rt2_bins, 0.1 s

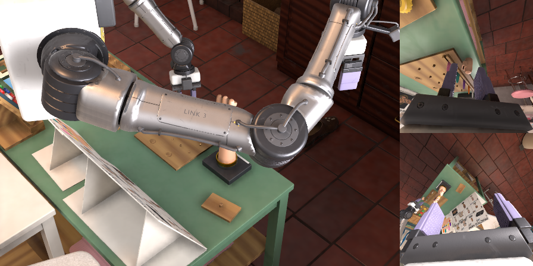R 590 -122 560, 0 0 -100, 0 -100 0, 94. L 311 414 55, 1 -26 -97, 100 5 0, 34. Camera 157 -1083 1350, 9 71 -69, 99 -14 -2

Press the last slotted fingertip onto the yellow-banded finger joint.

0 128 128 128 128 128 128 0 128 128 127 128 128 128 164
